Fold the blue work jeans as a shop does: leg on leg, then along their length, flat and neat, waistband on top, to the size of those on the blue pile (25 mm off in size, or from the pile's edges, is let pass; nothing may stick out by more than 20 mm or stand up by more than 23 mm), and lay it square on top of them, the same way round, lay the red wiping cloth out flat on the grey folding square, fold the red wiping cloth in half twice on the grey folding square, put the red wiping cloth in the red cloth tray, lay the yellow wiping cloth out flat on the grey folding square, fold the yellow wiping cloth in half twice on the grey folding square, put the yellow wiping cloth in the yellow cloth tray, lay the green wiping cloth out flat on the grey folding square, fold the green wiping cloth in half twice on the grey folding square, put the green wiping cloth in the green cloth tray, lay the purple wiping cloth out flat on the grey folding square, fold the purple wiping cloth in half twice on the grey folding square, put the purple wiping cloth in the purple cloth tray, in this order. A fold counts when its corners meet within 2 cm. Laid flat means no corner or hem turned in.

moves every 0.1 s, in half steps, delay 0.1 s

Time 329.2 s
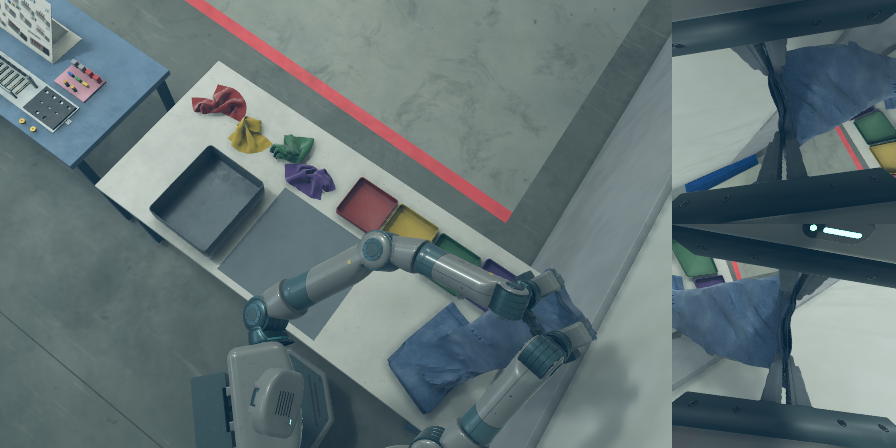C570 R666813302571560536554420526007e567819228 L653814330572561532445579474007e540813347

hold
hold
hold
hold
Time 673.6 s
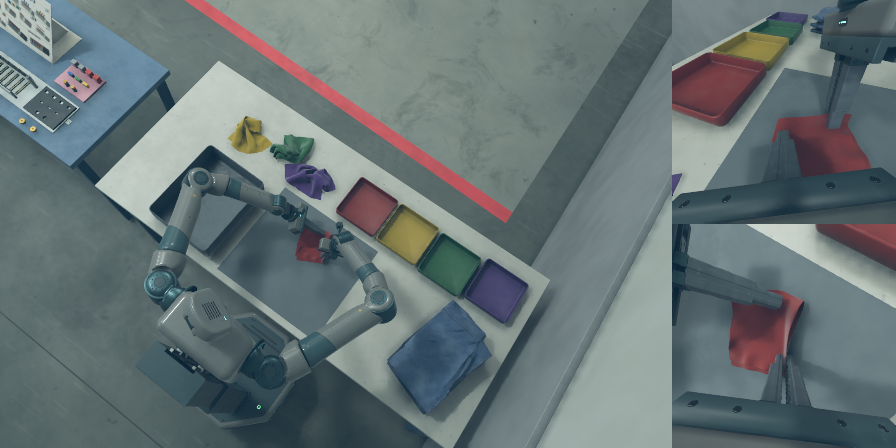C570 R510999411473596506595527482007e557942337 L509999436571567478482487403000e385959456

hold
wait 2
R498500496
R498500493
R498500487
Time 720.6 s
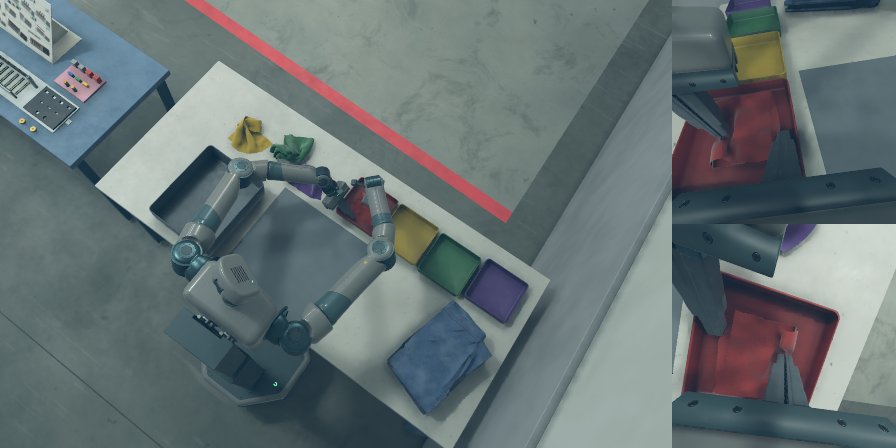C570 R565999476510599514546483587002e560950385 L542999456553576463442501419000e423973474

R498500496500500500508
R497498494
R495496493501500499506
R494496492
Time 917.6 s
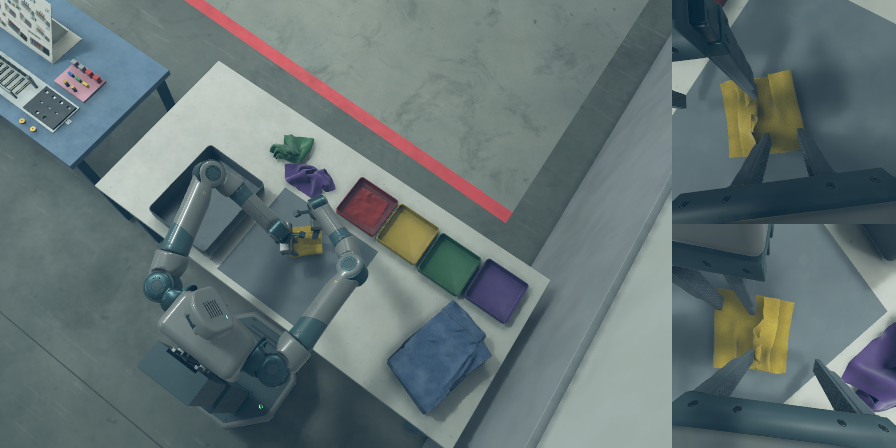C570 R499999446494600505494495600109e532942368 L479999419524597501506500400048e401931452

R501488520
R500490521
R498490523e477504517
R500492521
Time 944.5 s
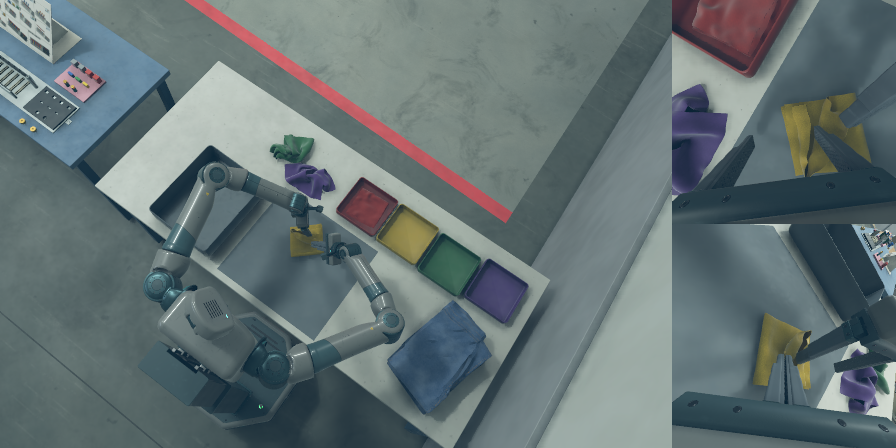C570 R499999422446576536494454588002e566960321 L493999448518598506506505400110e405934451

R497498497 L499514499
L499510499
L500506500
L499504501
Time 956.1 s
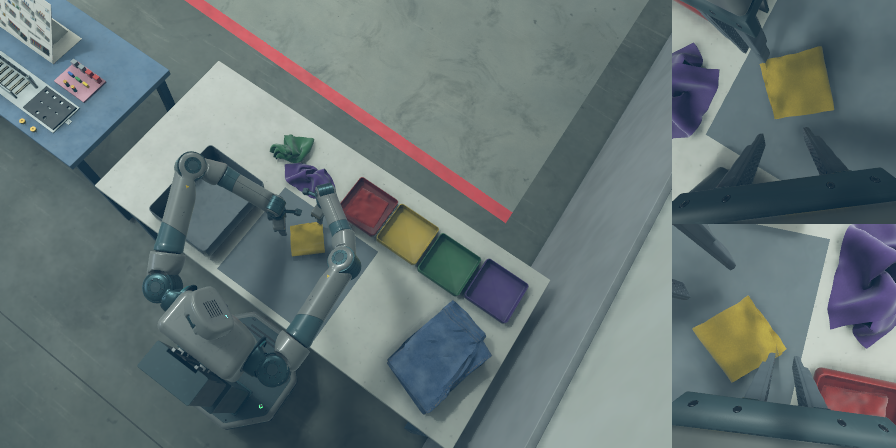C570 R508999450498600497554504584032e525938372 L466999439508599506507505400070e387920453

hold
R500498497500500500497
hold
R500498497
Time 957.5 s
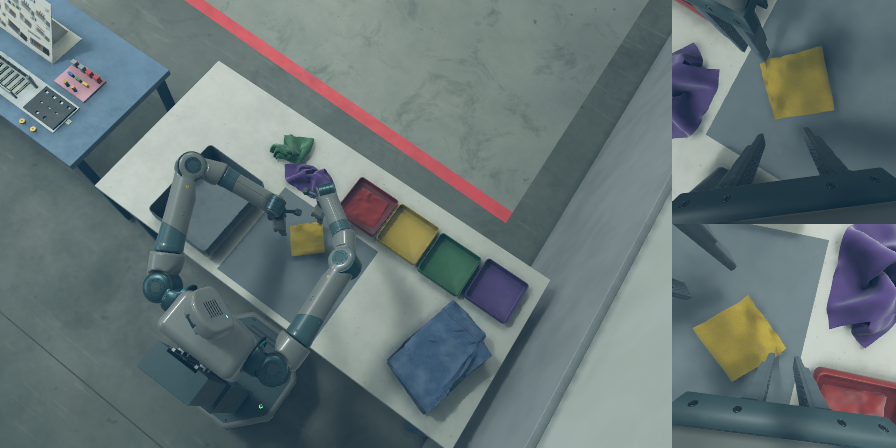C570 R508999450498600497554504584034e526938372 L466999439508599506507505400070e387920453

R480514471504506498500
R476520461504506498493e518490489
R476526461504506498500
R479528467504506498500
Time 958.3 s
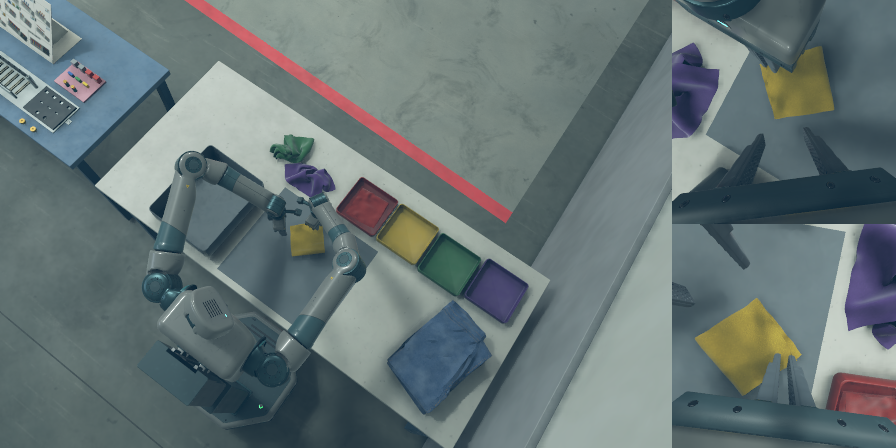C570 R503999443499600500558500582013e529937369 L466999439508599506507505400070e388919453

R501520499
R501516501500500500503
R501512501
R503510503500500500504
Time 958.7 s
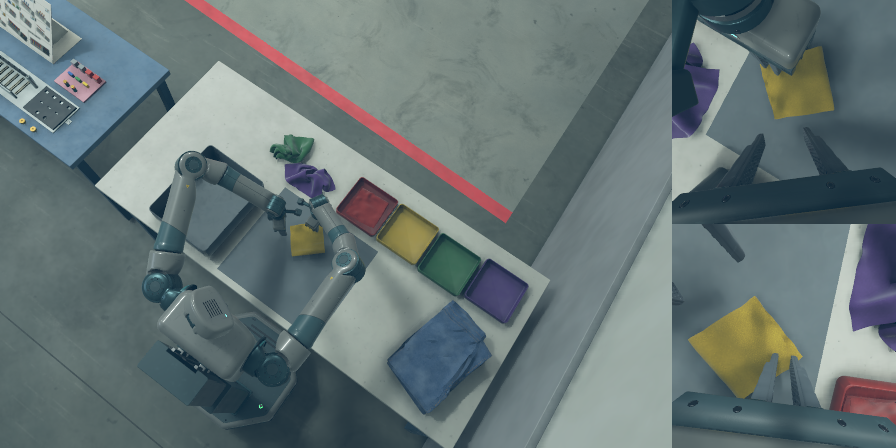C570 R504999444499600500558500582022e529939370 L466999439508599506507506400070e388919453

R503508503
R503508503501500499503
R503508503
R501506501
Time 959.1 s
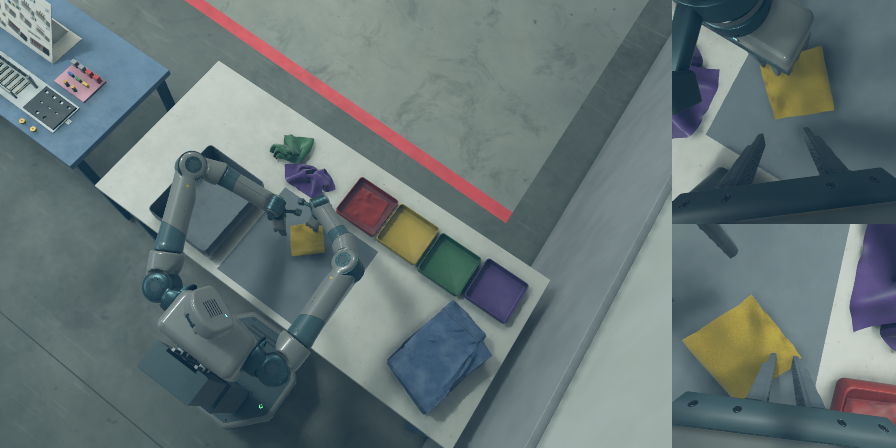C570 R504999444500600500558500582029e528941370 L466999439508599506507505400070e388919453

hold
hold
hold
R500502497500500500497
hold
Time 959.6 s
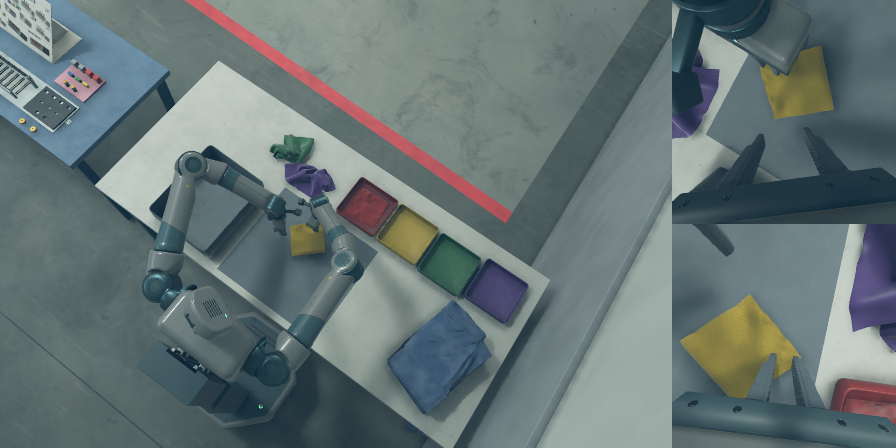C570 R504999445500600500558500582029e528942371 L466999439508599506507506400070e388919453

hold
hold
R498502496500500500497
R497502494
R497502492500500500497
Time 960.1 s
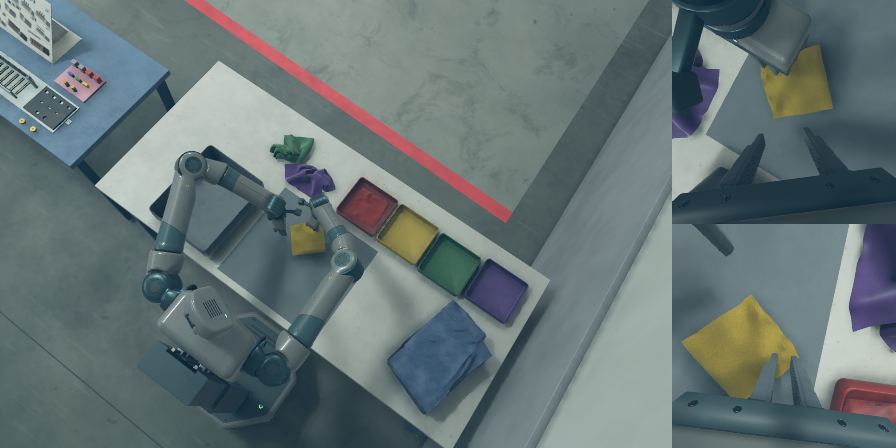C570 R504999445500600500558500581023e528942371 L466999439508599506507506400070e388919453

R495502490
hold
hold
hold
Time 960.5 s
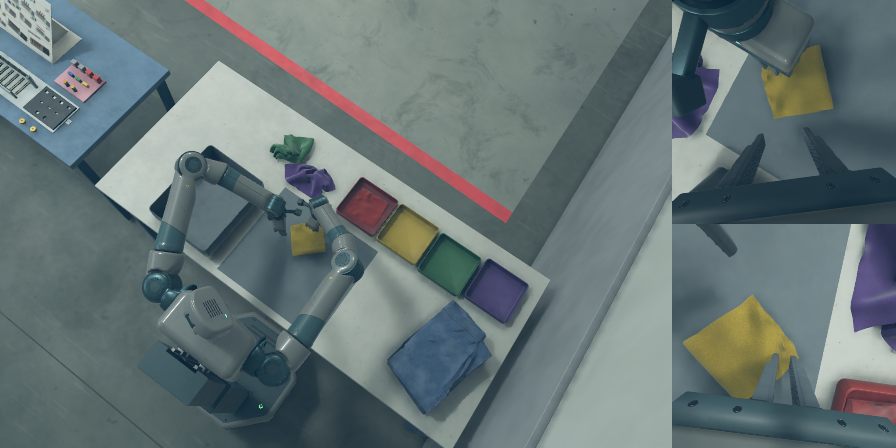C570 R504999444500600500558500582020e528941370 L466999439508599506507505400070e388919454

hold
R498502496500500500497
hold
hold
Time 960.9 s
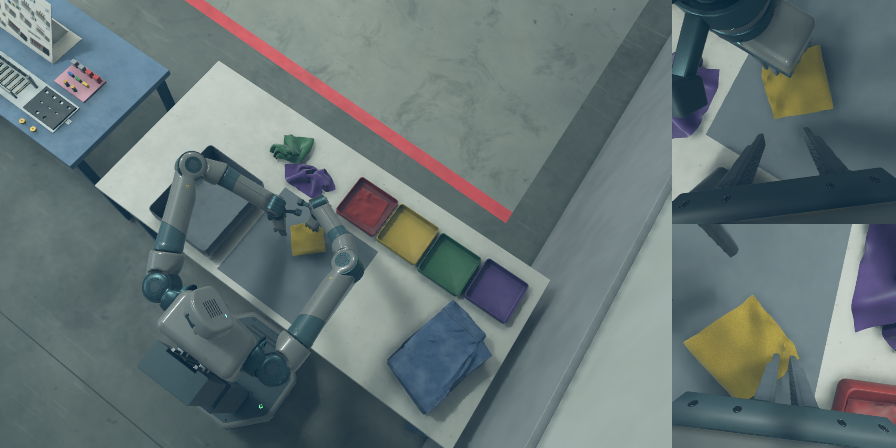C570 R504999444500600500558500581017e528941370 L466999439508599506507506400070e388919454

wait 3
R500500497500500500504
R501500499500500500508
R501502501
R503502503500500500504
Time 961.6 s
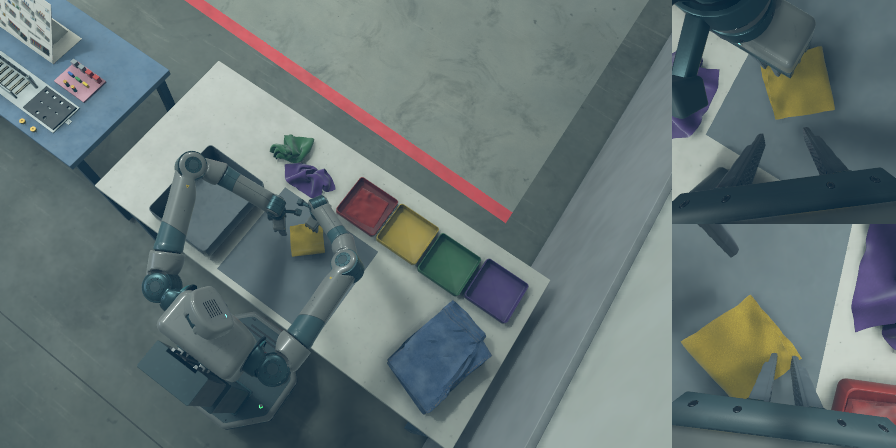C570 R504999444500600500558500581025e528941370 L466999439508599506507506400070e388919453

R504502504
hold
R504496501
R503492500
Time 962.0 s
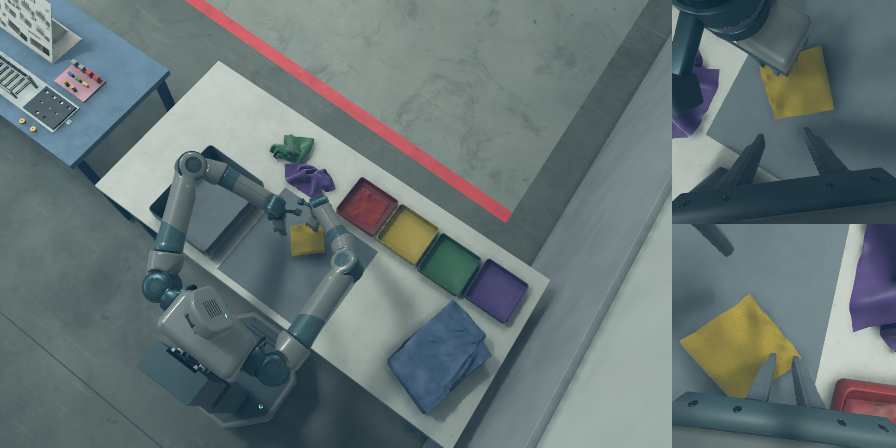C570 R504999445500600500558500581029e528942371 L466999439508599506507506400070e388919453

R501484499e497492503 Le504504498
R500474497501500501504
R498462493501496501500
R498450490500492500500
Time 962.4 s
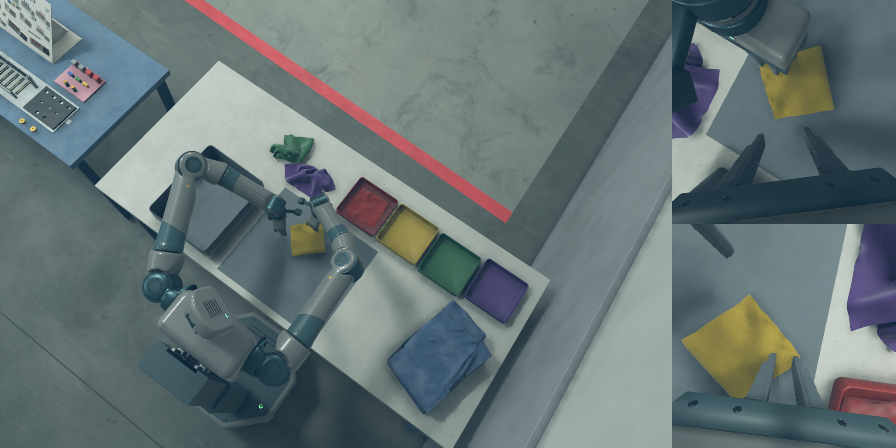C570 R505999445500600500558500581033e528941371 L467999439508599506507505400070e388919453

R494442483500486500500
R492436479500480500503
R492440479500480500500e512460487
R493450480499484501500
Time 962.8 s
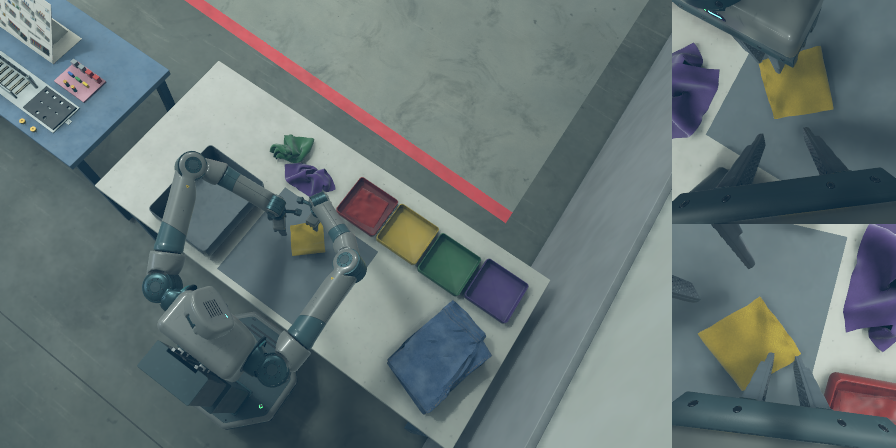C570 R504999443500600501553500585036e530935369 L466999439508599506507505400070e388919453

R495466485499490501500
hold
hold
R500496497500498500500
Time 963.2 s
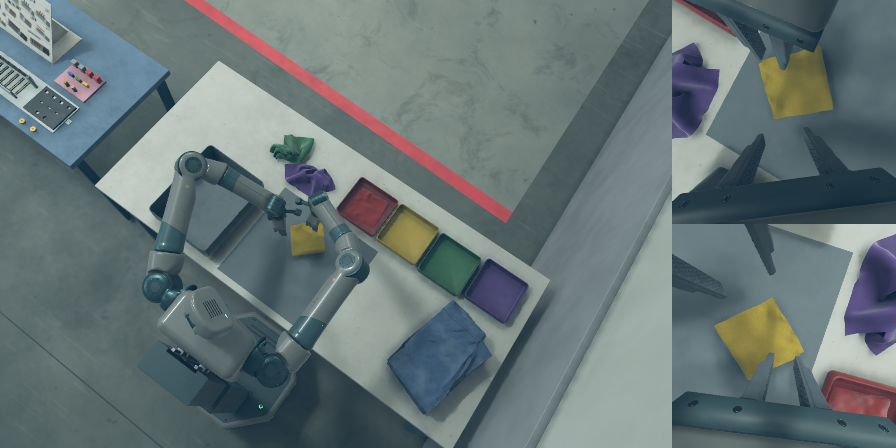C570 R503999441500600500547500588036e532930367 L466999439508599506507505400070e388919453

hold
hold
R498500490501496499504 L488492495500500500496
R495504482501490499500 L478486494499498501491
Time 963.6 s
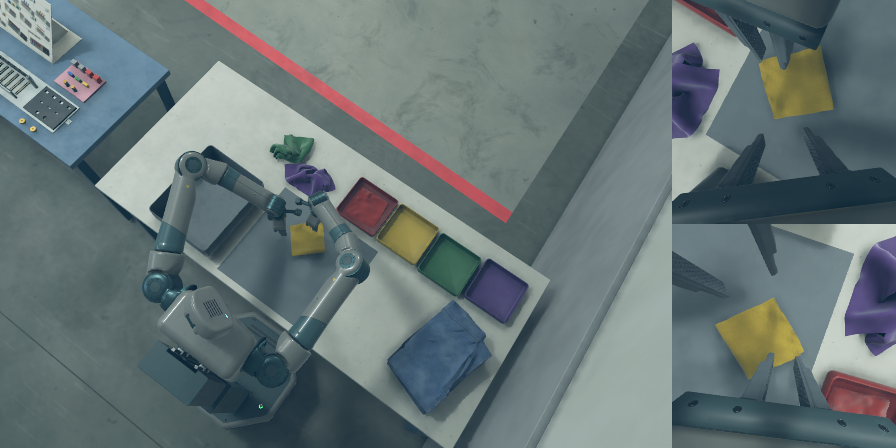C570 R503999441499600500546500589036e532930367 L466999439508599506507505400070e388919453

R490508464503480500500 L459476492497496503500
R484510450503470500500 L441468490496494504496
R480514436506460500500e533492473 L422460488496494504500
R477516427506454500500 L409454484495492506496
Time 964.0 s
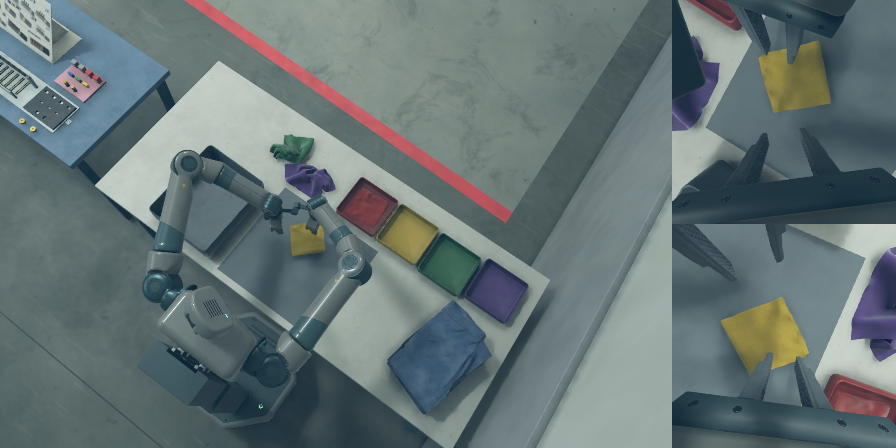C570 R502999437500600501538499592040e534929365 L462999438507600505508504400057e383917454

R475518420506450500504 L399450481495492509500
R474518419506450500500 L399446481495490509495
R474516422506452500500e530494470 L406448482495492509500
R478514429506456500500 L416452483495492506496
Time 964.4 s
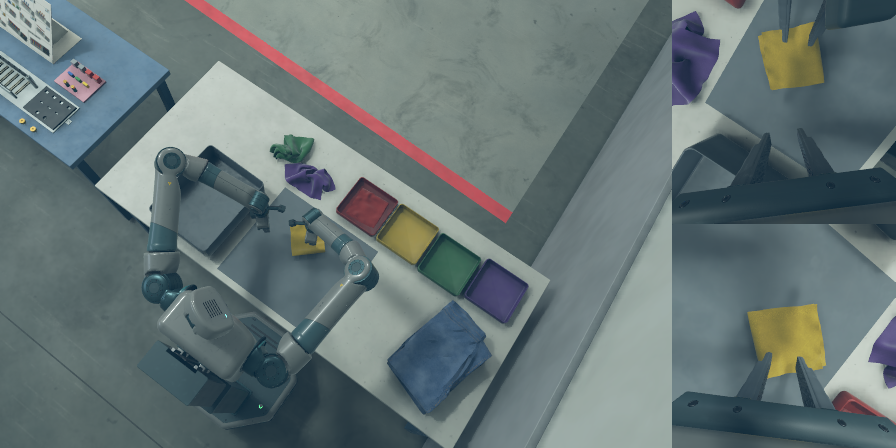C570 R498999426500600504514496599044e540927360 L447999436504600503512502401048e370912453

R480510444503464500500 L433462487495494506500
R487508458503474500500 L450472490
R492504473 L470482491
R497502486500492500500 L484490494500498503500
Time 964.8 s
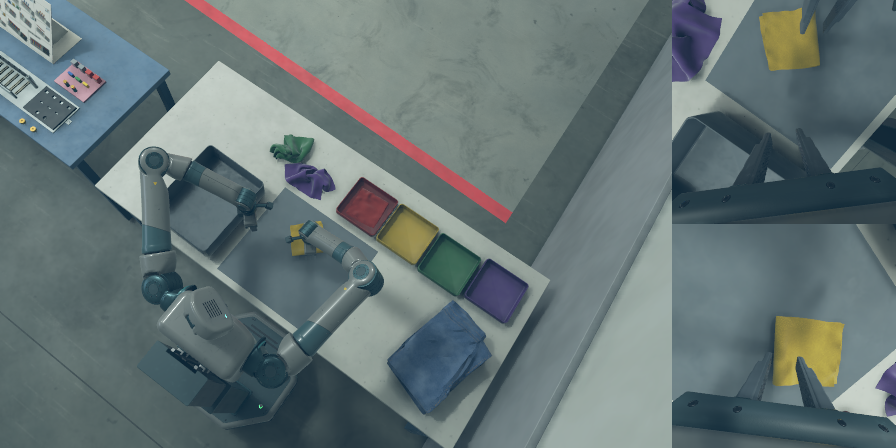C570 R495999417499600507493493599044e543926356 L435999434501600500516500401044e358910452

hold
hold
hold
hold
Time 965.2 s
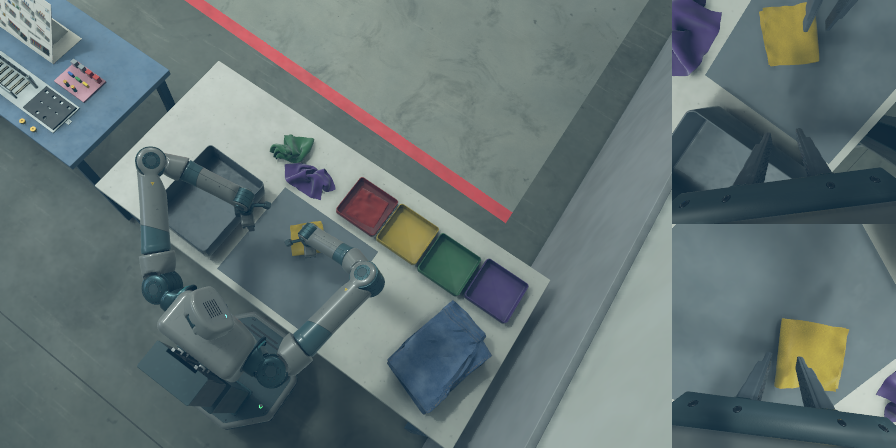C570 R494999416499600507489493599044e544926356 L433999434500600500517500401044e356909452

R501506496
R501516496500500500503
R503526494
R504532496500500500495
R503532497
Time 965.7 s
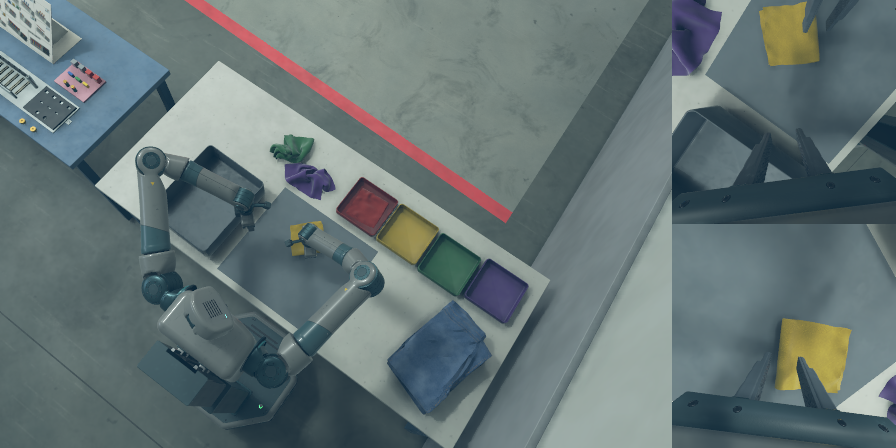C570 R494999415499600507489493599047e544928356 L433999434500600500517500401044e356909452

R501530499
R501526499
R501524499
R501518499
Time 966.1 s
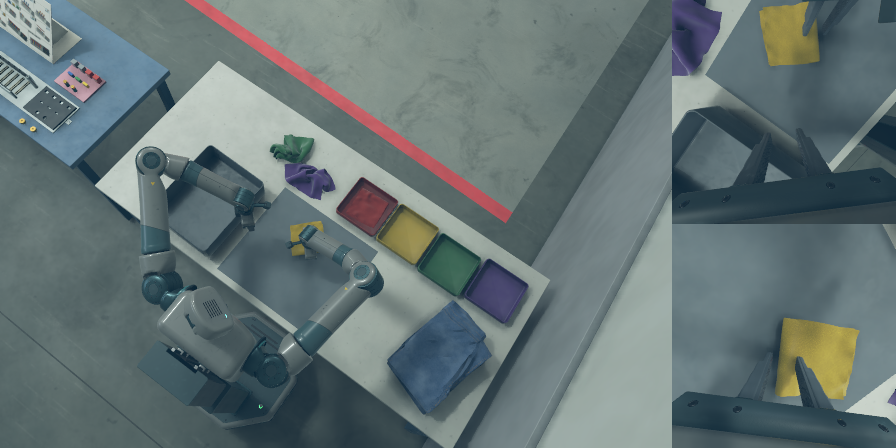C570 R495999415499600506489493599042e544931356 L433999434500600500517500401044e356909452

R500514497500500500497
hold
R499504499500500500496
hold
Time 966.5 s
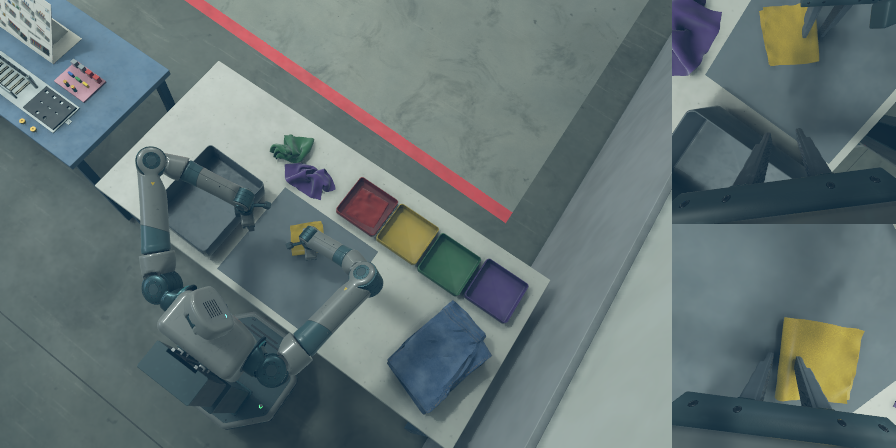C570 R495999415499600506489493599039e544933357 L433999434500600500517500401044e356909452

R497502503501500501497
R499502504e495502506
R499502507503500500496
R498502509
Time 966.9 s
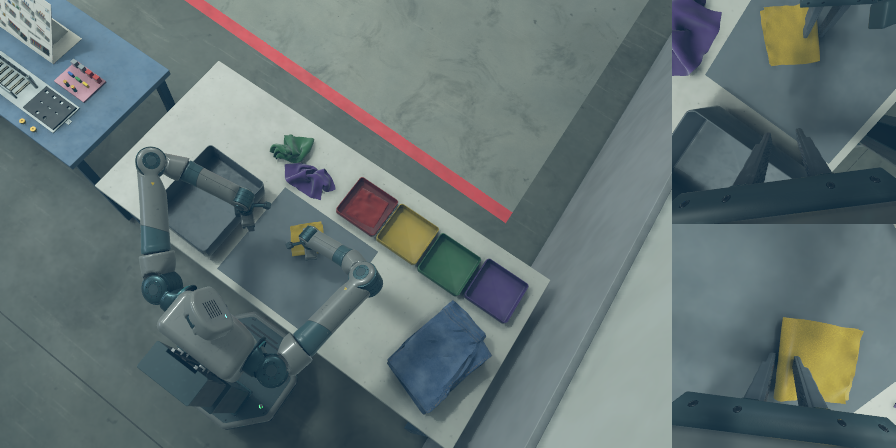C570 R495999415499600506489494599033e544933357 L433999434500600500517500401044e356909452

R499502507503500500496
R498502509
R499502507504500501497
hold
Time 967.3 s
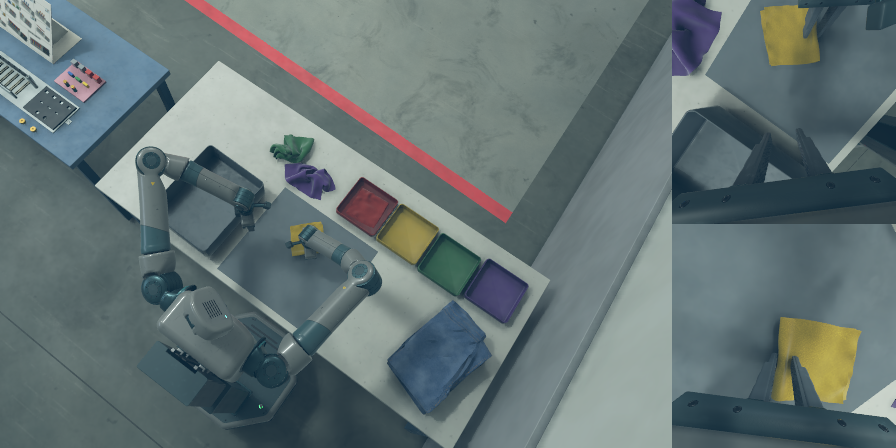C570 R494999417499600507489493599025e543933358 L433999434500600500517500401044e356909452

R500502503504502501497
hold
hold
hold
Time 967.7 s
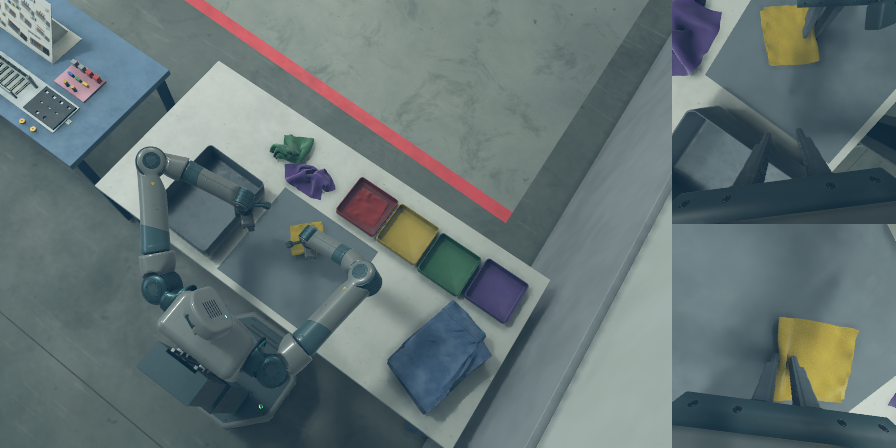C570 R494999417499600508490492599020e543933358 L433999434500600500517500401044e356909452

hold
R499504501501500501497
R500504503503500500495
R499502504
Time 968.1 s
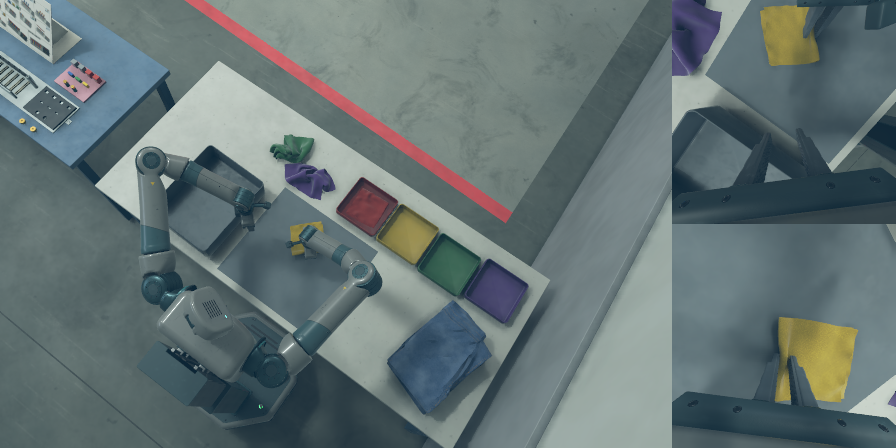C570 R494999417499600508490491599016e543933358 L433999434500600500517500401044e356909452

R499502504503500500496
R499504507
R499504504503500500496
R499504504
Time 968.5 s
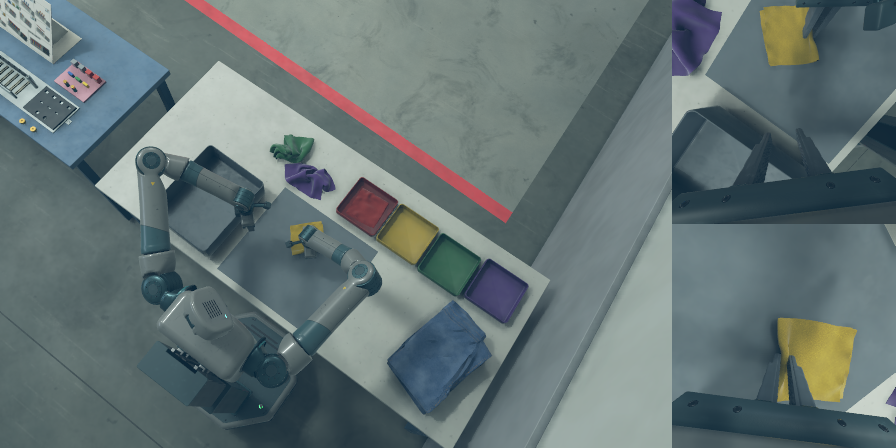C570 R494999418499600509490491599013e543933358 L433999434500600500517500401044e356909452

R499504504503500500494
R500506506
R500506506501500501494
R500506506501500501494
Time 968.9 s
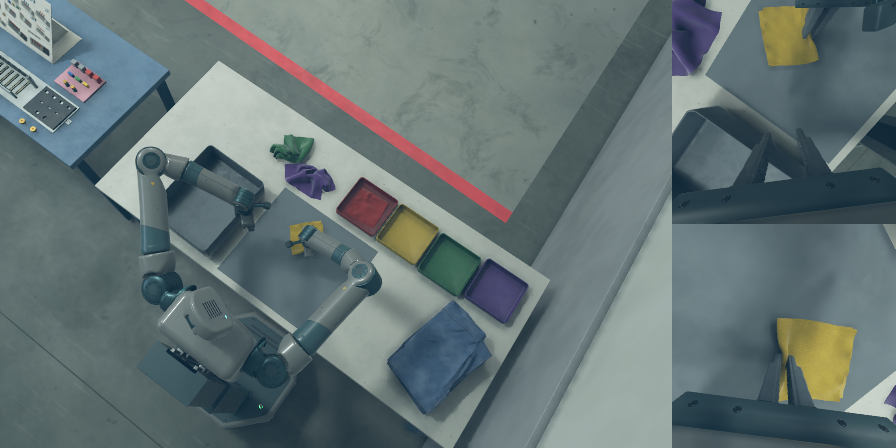C570 R494999419499600510490490599011e543933358 L433999434500600500517500401044e356909452

R499506504501500501495
hold
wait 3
R500500503
R500494503503500500500
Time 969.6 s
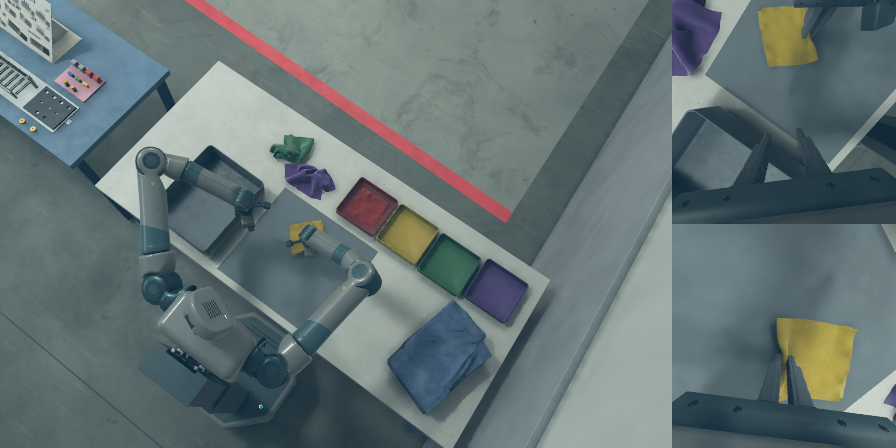C570 R494999419499600510490490599011e543933358 L433999434500600500517500401044e356909452

R500484503504500501500
R500474503506500500500
R500466500506500500500
R500462500506500500500 L501498496500500500500
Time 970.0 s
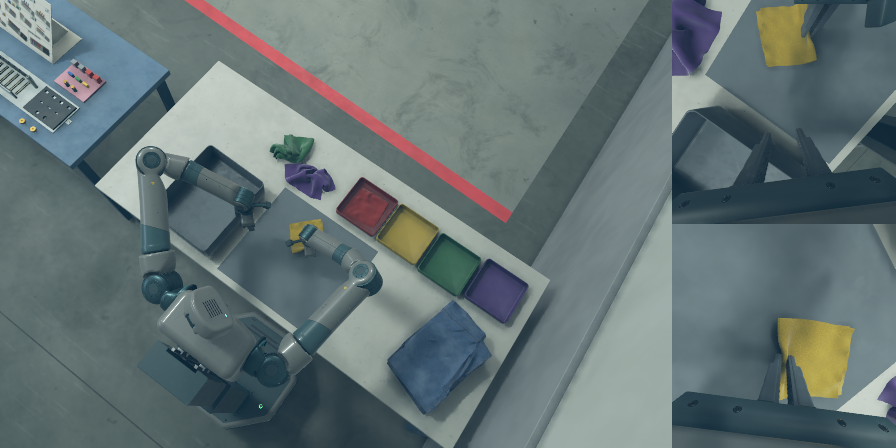C570 R494999420498599512490488599010e543932357 L433999434500600500517500401044e356909452

R499458501507502501500
R499454507507504501500
R499452510510506501500e504472490
R499454513510506501500 L500498497
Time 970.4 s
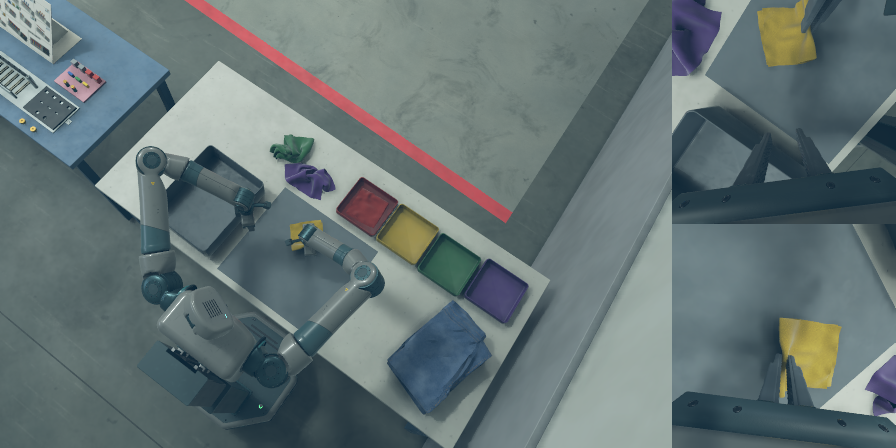C570 R494999421498599516491484598010e544929356 L433999434500600500517500401044e356909452

R499460510510506501500
R499468507
hold
R500488500
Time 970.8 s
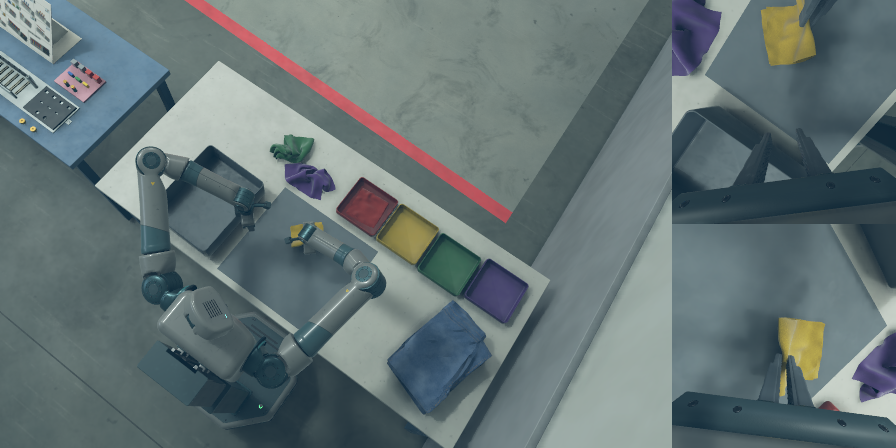C570 R494999423498598520494480598010e545925354 L433999434500600500517500401044e356909452

R500496497500502500500
hold
R500498497
hold
